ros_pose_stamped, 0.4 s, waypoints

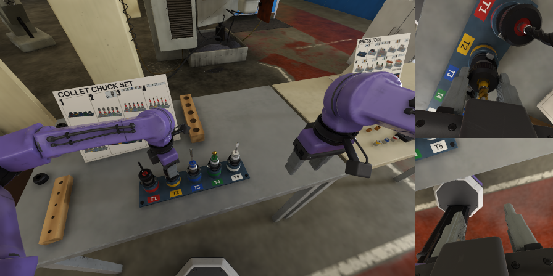R 356 -248 1104, 1 0 -100, 19 -98 0, 59. L 427 130 975, 0 1 -100, 82 57 1, 43. Base. Head 0 49. Camera 128 0 1471, 66 0 -75, 0 -100 0
right_pose: {position: {x: 0.3559, y: -0.2477, z: 1.1035}, orientation: {x: 0.995, y: 0.096, z: 0.003, w: 0.000}}
right_gripper: {position: 0.0592}
left_pose: {position: {x: 0.4270, y: 0.1304, z: 0.9751}, orientation: {x: -0.463, y: -0.886, z: -0.004, w: 0.002}}
left_gripper: {position: 0.0429}
base: {forward: 0.0000, left: 0.0000, turn_left: 0.000}
head: {pan: -0.001, tilt: 0.849}

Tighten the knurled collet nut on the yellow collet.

right_pose: {position: {x: 0.3558, y: -0.2476, z: 1.1036}, orientation: {x: 0.995, y: 0.097, z: 0.003, w: 0.000}}
left_pose: {position: {x: 0.4271, y: 0.1305, z: 0.9750}, orientation: {x: -0.414, y: -0.910, z: -0.003, w: 0.002}}
left_gripper: {position: 0.0379}
